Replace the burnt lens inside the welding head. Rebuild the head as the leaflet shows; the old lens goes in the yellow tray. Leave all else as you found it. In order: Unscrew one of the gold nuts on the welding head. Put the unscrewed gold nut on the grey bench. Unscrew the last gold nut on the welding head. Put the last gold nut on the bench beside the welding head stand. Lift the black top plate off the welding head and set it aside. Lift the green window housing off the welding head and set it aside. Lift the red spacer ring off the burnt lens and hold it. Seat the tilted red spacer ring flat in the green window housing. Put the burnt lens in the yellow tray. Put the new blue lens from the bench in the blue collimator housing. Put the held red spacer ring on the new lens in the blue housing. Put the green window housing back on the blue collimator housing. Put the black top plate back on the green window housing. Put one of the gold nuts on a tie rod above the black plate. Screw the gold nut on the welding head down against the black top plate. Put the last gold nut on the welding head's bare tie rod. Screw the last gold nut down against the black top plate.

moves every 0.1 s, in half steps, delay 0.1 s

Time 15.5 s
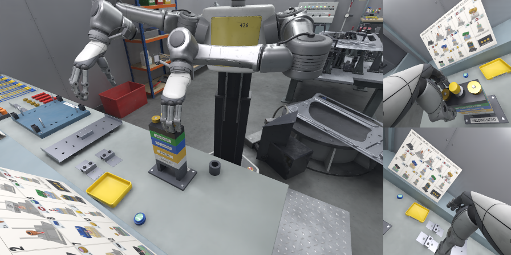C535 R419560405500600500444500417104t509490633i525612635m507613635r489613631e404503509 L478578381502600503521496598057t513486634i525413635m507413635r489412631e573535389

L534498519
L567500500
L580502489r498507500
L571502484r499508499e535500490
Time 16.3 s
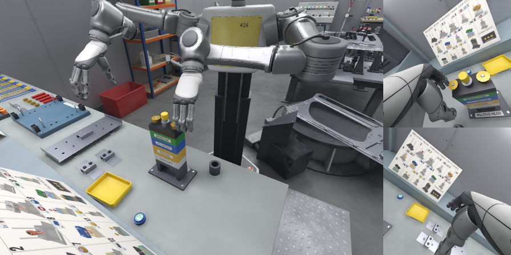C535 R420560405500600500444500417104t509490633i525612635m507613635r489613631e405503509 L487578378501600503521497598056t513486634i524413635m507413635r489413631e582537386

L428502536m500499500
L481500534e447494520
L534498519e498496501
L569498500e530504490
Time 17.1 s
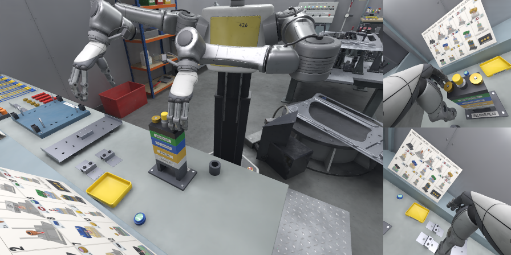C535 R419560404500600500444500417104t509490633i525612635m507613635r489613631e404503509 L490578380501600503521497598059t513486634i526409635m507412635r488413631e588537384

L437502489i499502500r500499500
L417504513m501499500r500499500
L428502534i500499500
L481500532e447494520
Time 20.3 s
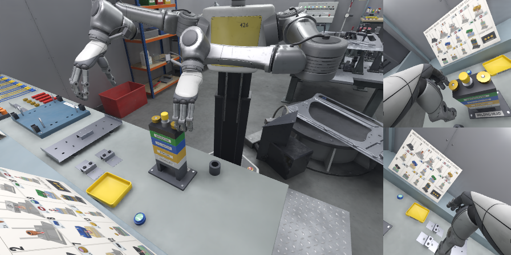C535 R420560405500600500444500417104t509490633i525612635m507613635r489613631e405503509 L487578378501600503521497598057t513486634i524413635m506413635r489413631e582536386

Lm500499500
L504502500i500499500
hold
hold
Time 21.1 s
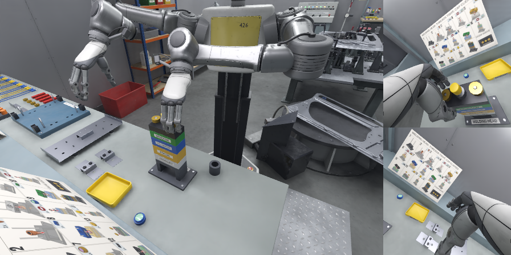C535 R419560405500600500444500417104t509490633i525612635m507613635r489613631e405503509 L482578378502600503521497598057t513486634i525412635m506412635r488412631e580536387

hold
hold
hold
L472500520
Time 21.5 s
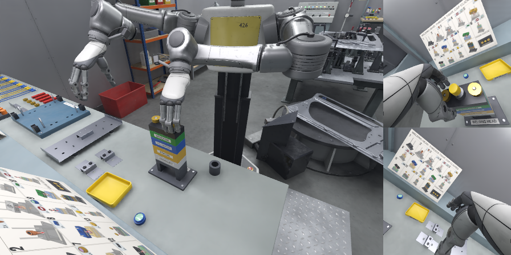C535 R419560405500600500444500417104t509490633i525612635m507613635r489613631e405503509 L482578378502600503521497598057t513486634i525412635m506412635r488412631e580536387

L449500538
L478500535
L529500518
L566500499
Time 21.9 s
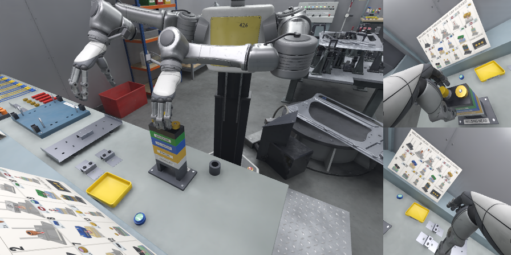C535 R418560405500600500444500417104t509490633i525612635m507613635r489613631e404503509 L476578384502600503521497598057t513486634i525412635m506412635r489409631e575536388

L582500488e544502486
L575500482r499509500e537498489
L550500479m499509499r500502500e516498496
L491500482i498508500m500502500e461494510
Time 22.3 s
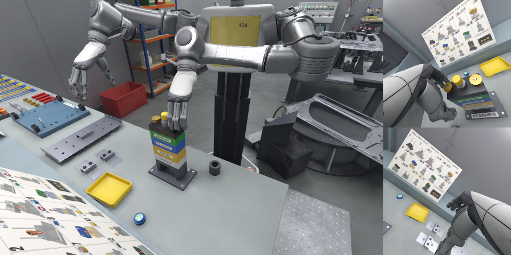C535 R420560404500600500444500417104t509490633i525612635m507613635r489613631e404503509 L490578380501600503521497598060t513486634i525408635m506411635r488413631e587537384

L434500488i500503500r500499500e415490524
L415502514i500501500e397492534
L430504535i500499500e404496535
L481502534i500499500
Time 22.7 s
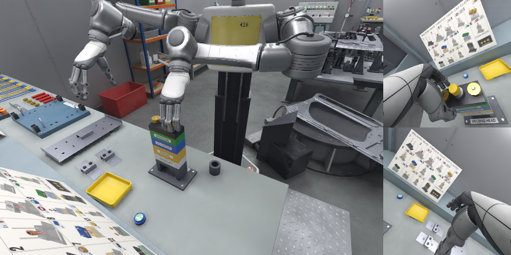C535 R419560405500600500444500417104t509490633i525612635m507613635r489613631e404503509 L477578381502600503521496598057t513486634i525413635m506413635r488412631e573535389

L535498518499500503500
L569498500
L580502489
L569502483r499508500
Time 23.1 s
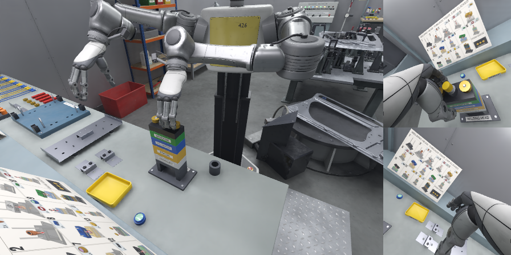C535 R419560405500600500444500417104t509490633i525612635m507613635r489613631e404503509 L483578383501600502522497598061t513486634i525412635m508404636r489409631e582537386

L546500481m498509499r500502500e509492496
L491498484i498508500m500502500
L437500489i500503500r500499500
L417502513i500501500m500499500
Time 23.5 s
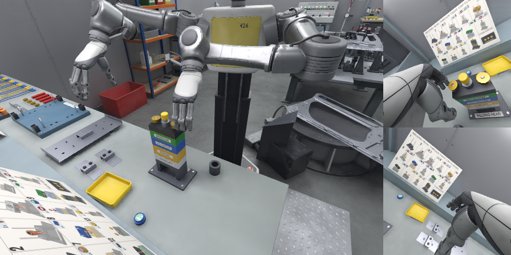C535 R420560405500600500444500417104t509490633i525612635m507613635r489613631e405504509 L487577379501600503521497598057t513486634i524413635m506413635r488413631e581536386

L428502536i500499500m500499500
L480500534i500499500
L534500519
L568500498e530502490
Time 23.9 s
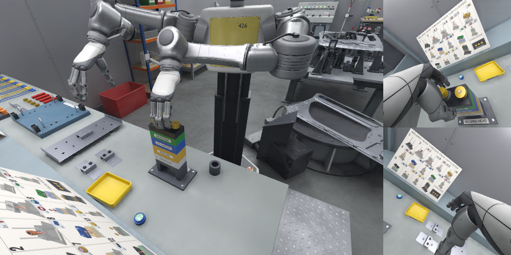C535 R418560405500600500444500417104t509490633i525612635m507613635r489613631e405504509 L476577384502600503521497598057t513486634i525413635m506412635r489409631e575537388

L581502486e538496487
L573502483r499509500
L548502480m498509499r500502500
L491500482i498508500m500502500
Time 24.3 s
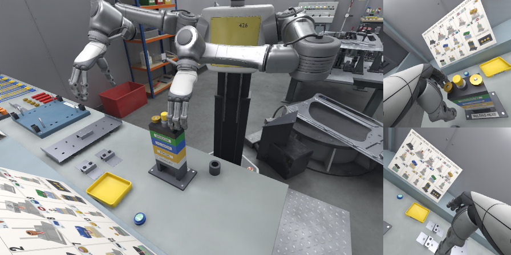C535 R420560404500600500444500417104t509490633i525612635m507613635r489613631e404503509 L490578380501600503521497598060t513486634i526408635m507412635r488413631e587537384

L437500489
L415502515i500501500r500499500
L428502536i500499500m500499500
L480500534
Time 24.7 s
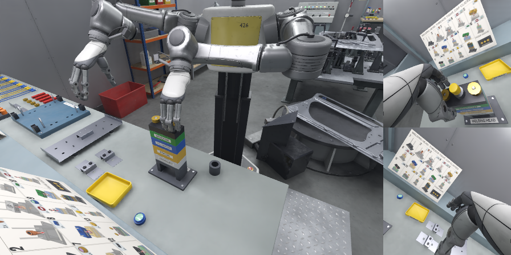C535 R419560405500600500444500417104t509490633i525612635m507613635r489613631e404504509 L477578381502600503521496598057t513486634i525413635m507413635r488412631e573536389

L534498519e496498502
L566498499e524496490
L579500487r498507500
L571502484r499510500
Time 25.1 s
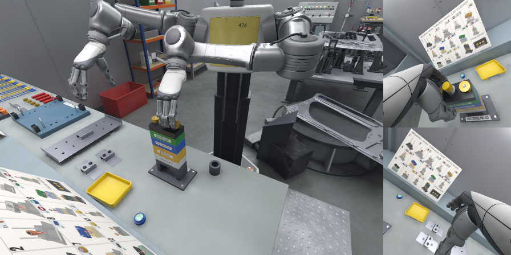C535 R419560405500600500444500417104t509490633i525612635m507613635r489613631e404503509 L483577383501600502522497598061t513486634i525412635m508404636r489408631e582536386

L547502483i499504500m498509499r500502500
L491502484i499508500m500502500
L438500487i500503500
L416502511i500501500
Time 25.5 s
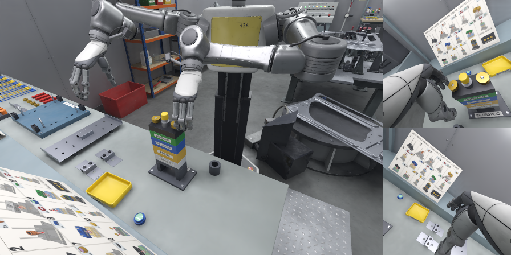C535 R420559405500600500444500417104t509490633i525612635m507613635r489613631e405503509 L487577379501600503521497598057t513486634i525413635m506413635r488412631e581537386

L430502535i500499500e406490534
L480500534
L534498519
L566500499
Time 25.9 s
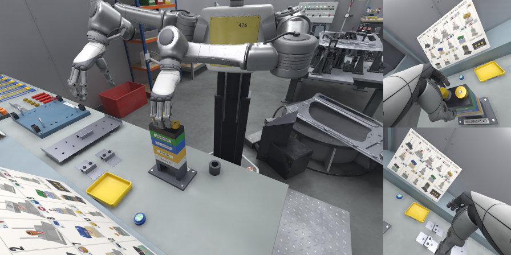C535 R418560405500600500444500417104t509490633i525612635m507613635r489613631e404503509 L476577384502600503521497598057t513486634i525413635m507413635r489409631e575536388

L579502487
L573502478m498503499r499510500
L554502478m496510499e516498496
L502500478i497507500m498504499r500501500e464488508
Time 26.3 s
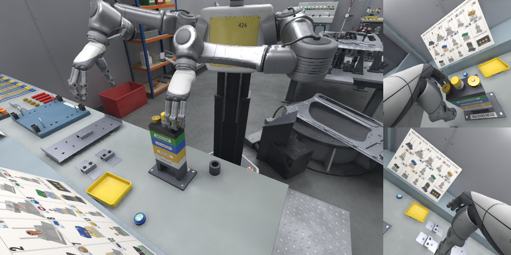C535 R419560405500600500444500417104t509490633i525612635m507613635r489613631e404503509 L489577380501600503522497598060t513486634i526407635m508411635r488413631e588537384

L451502481m499501500r500499500
L456504488i500501500m500499500
L488506492
hold
